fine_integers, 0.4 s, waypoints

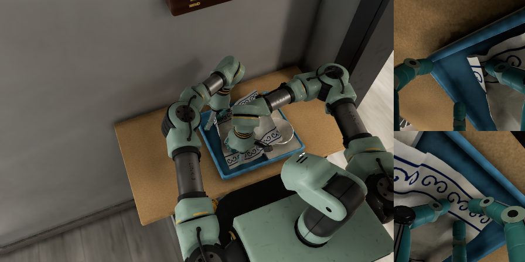R 397 -33 29, 5 0 -100, -17 99 -1, 26, tips 0 -22 147, 18 10 146, -18 10 146. L 571 15 37, 0 33 -94, 0 -94 -33, 73, tips 0 44 146, 39 -22 147, -39 -22 146. Base. Camera -74 246 1006, 53 -15 -84, -35 -94 -5
39737,-3289,2905,-2679,30847,-84,2605,0,-2158,14678,1814,1029,14612,-1797,1013,14642,57089,1503,3698,-28028,-69,-2,7291,0,4425,14646,3865,-2205,14696,-3874,-2215,14647,0,0,0

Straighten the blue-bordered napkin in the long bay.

40510,-3311,2580,-2734,31333,42,4465,0,-2832,14678,2433,1448,14612,-2409,1452,14638,56992,1281,3255,-27958,-18,39,8380,0,5998,14698,3903,-2214,14700,-3911,-2224,14650,-1,0,4
